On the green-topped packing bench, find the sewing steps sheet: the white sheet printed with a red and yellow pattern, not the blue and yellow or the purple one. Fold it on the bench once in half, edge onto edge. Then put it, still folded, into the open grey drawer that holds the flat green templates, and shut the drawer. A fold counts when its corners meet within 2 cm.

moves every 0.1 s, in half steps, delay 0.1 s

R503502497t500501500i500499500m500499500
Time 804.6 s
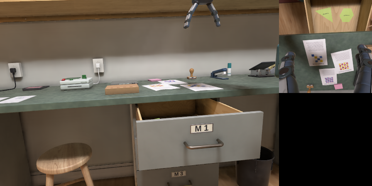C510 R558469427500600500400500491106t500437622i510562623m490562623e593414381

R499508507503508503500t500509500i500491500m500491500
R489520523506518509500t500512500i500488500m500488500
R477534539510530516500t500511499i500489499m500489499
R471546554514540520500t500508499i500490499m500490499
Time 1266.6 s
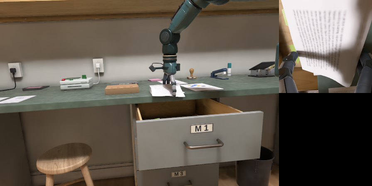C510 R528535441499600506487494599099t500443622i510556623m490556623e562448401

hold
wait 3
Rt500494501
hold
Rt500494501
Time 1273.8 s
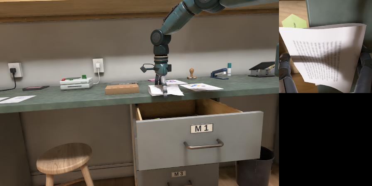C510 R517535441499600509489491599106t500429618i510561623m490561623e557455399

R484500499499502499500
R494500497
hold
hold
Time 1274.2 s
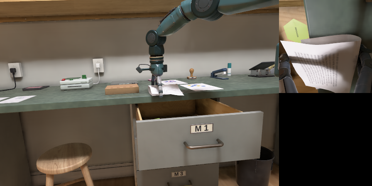C510 R514536441500600508490492599106t500429618i510561623m490561623e554461399

hold
hold
R501500496
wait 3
R504498499496498504500
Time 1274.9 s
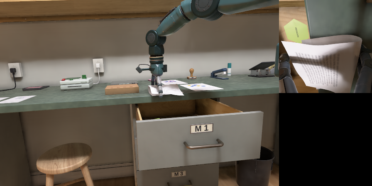C510 R514535440500600508490492599106t500429618i510561623m490561623e554461398

R504496499493498507500
R503496500491496508500
R503496500490496510500
R503496500490496510500
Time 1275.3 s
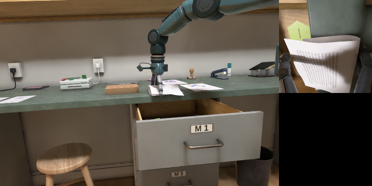C510 R514535441495600502488497599106t500429618i510561623m490561623e556461400

R501496499494498508500
R503498497497498506500
hold
R503500500500500500500
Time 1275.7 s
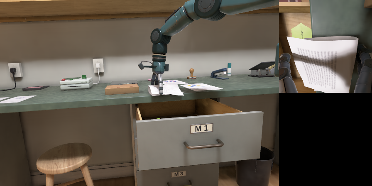C510 R513534441489599498486500599106t500429618i510561623m490561623e558461402

hold
R503500497
hold
hold
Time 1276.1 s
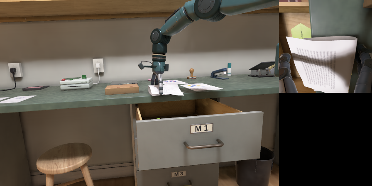C510 R513534441490599498486500599106t500429618i510561623m490561623e558461402

Ri500495500m500497499
hold
Ri500495500m500496500
Ri500497500m500496500
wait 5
R503502497503500500500
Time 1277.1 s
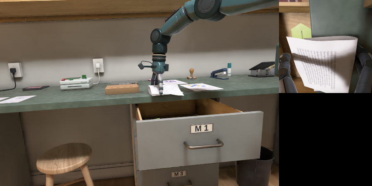C510 R513534441490599498486500599106t500429618i510554623m490554623e558461402

R503504497506502500500
R501502496506502503500
R503502494504500501500
hold
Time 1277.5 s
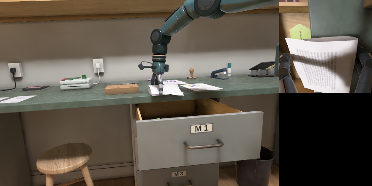C510 R513534441489599501487497599106t500429618i510554623m490554623e558459401

hold
hold
Rt500512504
hold
Rt500512503
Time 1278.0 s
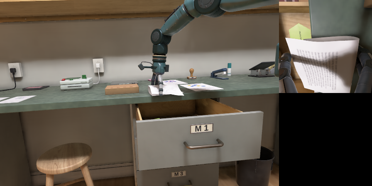C510 R513535441489599502487497599103t500437621i510554623m490554623e558458401

Rt500507501
hold
hold
hold
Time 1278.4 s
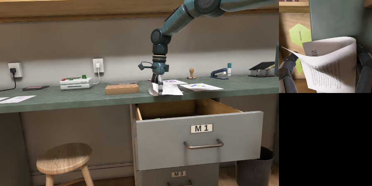C510 R513535441489599502487497599096t500444622i510554623m490554623e558458401

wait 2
Rt500493500i500504501m500504501
hold
Rt500493499i500505500m500504500
Rt500492497i500504499m500503499
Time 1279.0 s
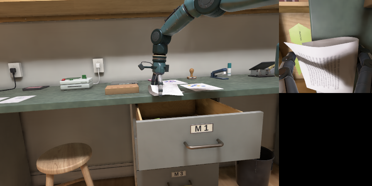C510 R513535441489599502487497599106t500438622i510558624m490558624e558458401

hold
Rm500502500
hold
hold
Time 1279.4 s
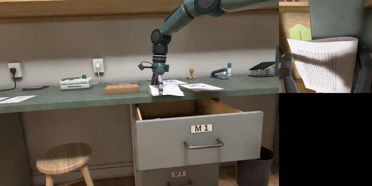C510 R513535441489599502487497599106t500431619i510561623m490562623e558458401

hold
hold
R503490500
R503476503
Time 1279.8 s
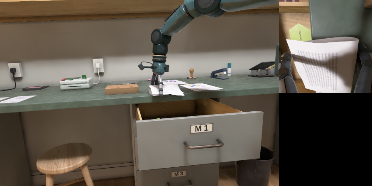C510 R513534441489599502487497599106t500431619i510561623m490561623e558458401

R507464504
R511458503
R523464503500498497500
R531472503503496494500
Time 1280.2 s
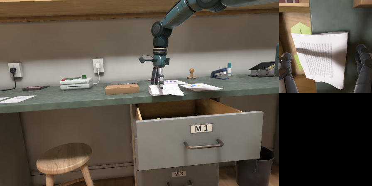C510 R515526442490599502486497599106t500431619i510561623m490561623e559454401

R540480503504496490500
R544488504504494487500
R538494504504496490500
R527496502503496494500
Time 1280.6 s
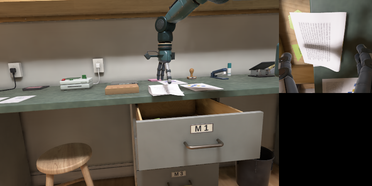C510 R523522444497600505482495598106t500431619i510561623m490561623e562448401

R516498499501498496500
hold
hold
hold
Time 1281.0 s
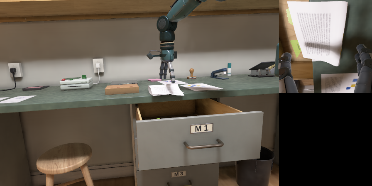C510 R526522444499600506481494598106t500431619i510561623m490561623e563446401

Rt500510503i500494501m500496500
Ri500491502m500492501
Ri500491501m500492501
Ri500491501m500491501
Ri500492500m500491500
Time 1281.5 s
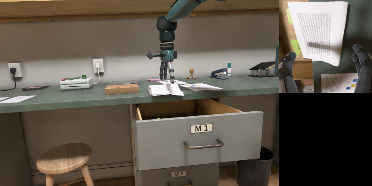C510 R526522444499600506481494598099t500440622i510553625m490554624e563446401

Ri500492500m500492500
Ri500493499m500492499
Ri500493499m500492499
Ri500495499
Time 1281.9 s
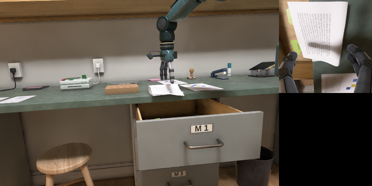C510 R526522444499600506481494598088t500441622i510543624m490544624e563446401

Ri500497499
hold
hold
R507504499497500500500
R513508501494502500500
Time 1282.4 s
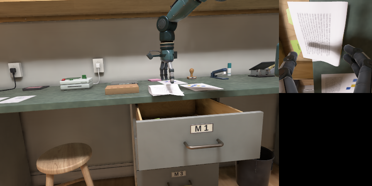C510 R526522444499600505481495598084t500441622i510539623m490539623e563446401

R518510504493504499500t500499500
R523512503493504499500
R521514502492504500500
R520514500492502500500
